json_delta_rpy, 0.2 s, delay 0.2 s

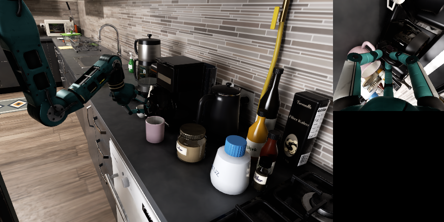R 483 121 1026, 79 0 -61, 61 -8 79, 16, tips 0 -25 151, 10 6 152, -10 6 151. Camera 127 -669 1407, 46 78 -42, 87 -49 3

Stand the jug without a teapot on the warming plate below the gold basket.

{"arm": {"position": {"x": 23.0, "y": -0.8, "z": 2.7}, "rotation": {"roll": 0.1, "pitch": 0.9, "yaw": 0.1}, "grip": 0.01}}
